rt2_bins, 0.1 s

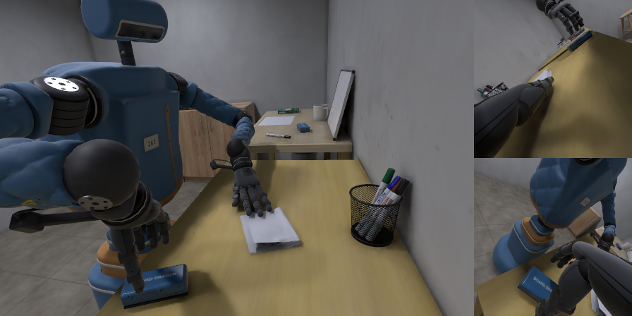R 349 -399 822, 0 0 -100, -44 90 0, 80, tips 17 -1 123, 28 95 125, 6 95 125, -17 95 121. L 445 -56 711, 14 -28 -95, -44 84 -32, 28, tips 58 -103 74, 33 -143 97, 6 -152 103, -22 -144 97. Camera 615 -683 1100, -27 91 -32, 96 26 -9

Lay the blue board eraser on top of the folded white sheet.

0 128 128 128 128 128 128 44 128 128 128 128 128 128 128 128 128 128 128 128 128 128 128 128 128 128 185 128 128 128 128 128 128 128 127 127 128 128 128
